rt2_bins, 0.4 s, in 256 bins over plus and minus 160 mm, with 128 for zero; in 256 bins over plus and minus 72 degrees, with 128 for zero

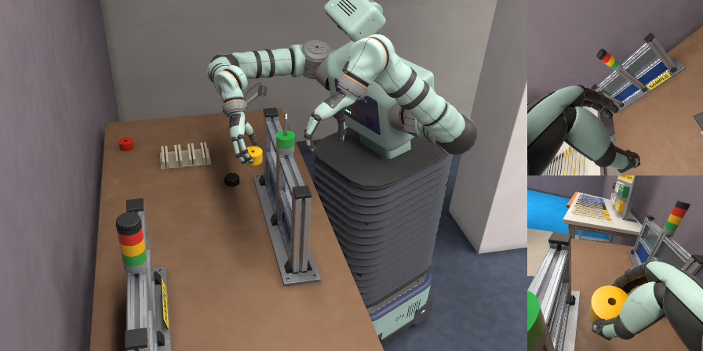R 554 49 278, -29 41 -87, 82 57 -1, 42, tips 12 12 104, 17 67 105, 3 67 105. L 557 332 464, 0 6 -100, -99 14 0, 59, tips 10 -4 104, 18 -76 105, 4 -75 105. Base. Camera 1294 1134 1142, -47 -66 -58, -81 58 0

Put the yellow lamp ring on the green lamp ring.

0 95 138 209 128 128 128 167 128 128 128 128 128 128 128 128 128 128 128 128 128 128 128 68 128 128 128 128 128 128 128 128 128 128 128 128
